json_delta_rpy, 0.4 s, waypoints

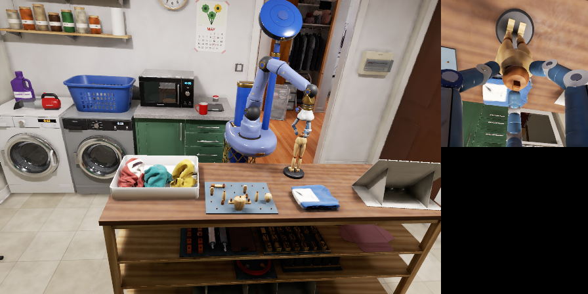R 388 217 279, 1 1 -100, 36 93 2, 43, tips 0 -30 146, 26 15 146, -26 15 146. Base. Camera 1718 -512 860, -88 17 -44, 15 99 7

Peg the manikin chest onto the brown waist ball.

{"arm": {"position": {"x": 0.0, "y": 1.1, "z": 16.8}, "grip": 0.31, "thumb": {"thumb_x": 0.0, "thumb_y": -0.1, "thumb_z": -0.1}, "index": {"index_x": 0.4, "index_y": 0.1, "index_z": 0.0}, "middle": {"middle_x": 0.0, "middle_y": -0.2, "middle_z": 0.0}}, "base": {"forward": 0.2, "left": 0.0, "turn_left": 0.0}}
